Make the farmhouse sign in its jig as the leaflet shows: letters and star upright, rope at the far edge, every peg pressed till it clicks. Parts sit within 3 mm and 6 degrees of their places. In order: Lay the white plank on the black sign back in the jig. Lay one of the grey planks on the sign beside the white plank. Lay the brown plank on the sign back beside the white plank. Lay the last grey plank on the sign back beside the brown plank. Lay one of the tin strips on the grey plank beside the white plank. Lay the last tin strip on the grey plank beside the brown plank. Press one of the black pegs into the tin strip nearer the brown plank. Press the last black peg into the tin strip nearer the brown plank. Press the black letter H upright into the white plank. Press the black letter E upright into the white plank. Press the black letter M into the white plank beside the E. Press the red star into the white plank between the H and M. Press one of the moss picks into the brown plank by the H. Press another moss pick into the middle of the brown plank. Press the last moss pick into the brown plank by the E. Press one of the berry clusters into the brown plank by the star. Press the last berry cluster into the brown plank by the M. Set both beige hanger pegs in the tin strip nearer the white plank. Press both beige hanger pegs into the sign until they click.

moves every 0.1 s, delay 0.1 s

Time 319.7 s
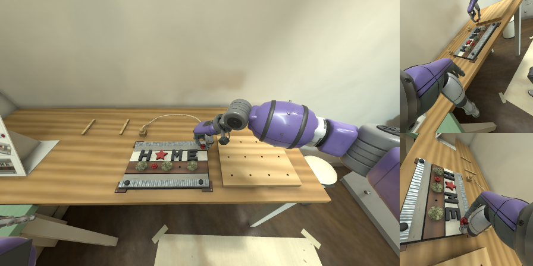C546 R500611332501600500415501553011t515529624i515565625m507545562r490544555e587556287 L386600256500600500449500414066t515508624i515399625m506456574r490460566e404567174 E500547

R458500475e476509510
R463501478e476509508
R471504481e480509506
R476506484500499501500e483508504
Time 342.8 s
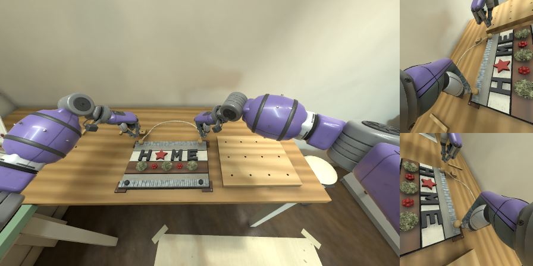C546 R507607346499600503425497566000t514537625i517552626m506543574r490540566e590554287 L427607346500600500426500432000t515459624i516445625m506457571r490460563e393570258 E500547

R540484469499505499500t501476499 L461484468500495499500t500529500i499474500m500500502
R541487467498504500500i499518497 L459487467500496499500t500517499m500500502r500500501e473475461
R542488467498504500500i500507498 L457488467500496500500
R541488467498505499500i500502499 L458488467499495500500
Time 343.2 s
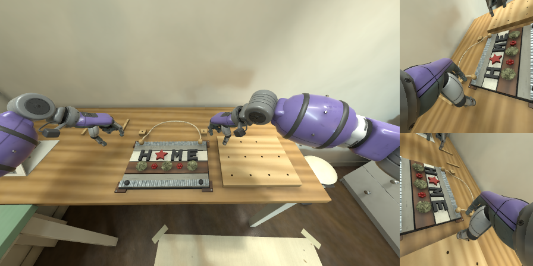C546 R523600334499600502430498571038t515510625i515583626m506543574r490540566e606549274 L410600333500600501431501427038t515490625i515417626m506457574r490460566e382560242 E500547

R540489468498505499500 L461489468499495500500
R535490473498504500500 L466489472500496500500
R527493479498503500500 L475492479499498500500
R515496488 L485496488499499500500
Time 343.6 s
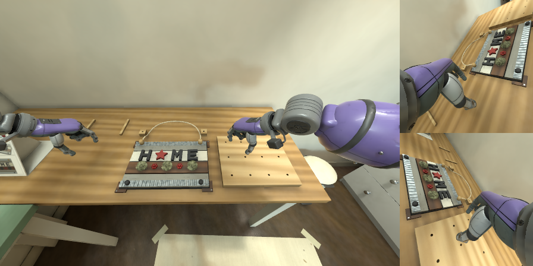C546 R539596322500600501435499576040t515509625i515584625m506543574r490540566e617544259 L394595321500600502436501423039t515491625i515416626m506457574r490460566e376546229 E500547

R506498496
hold
L500501500
hold
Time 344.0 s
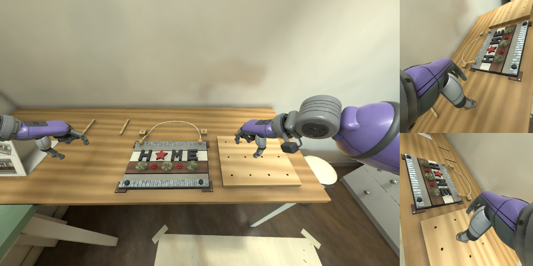C546 R542595319500600500435500576040t515509625i515584625m506543574r490540566e619543257 L392595318500600501436501423039t515491625i515416626m506457574r490460566e376547228 E500547

hold
hold
L500501499
hold
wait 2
